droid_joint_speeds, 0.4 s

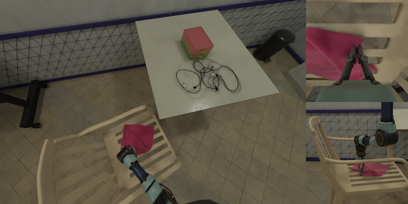R joints -36 -9 88 0 -79 18, 220 161 448, 0 0 -100, -31 95 0, 5. Torso joints 89. Base. Camera 255 -11 1345, 36 -7 -93, -20 -98 0

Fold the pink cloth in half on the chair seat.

[0.17, -0.05, 0.30, 0.00, -0.25, -0.37, 0.96, 0.000, 0.000, 0.000, 0.000]
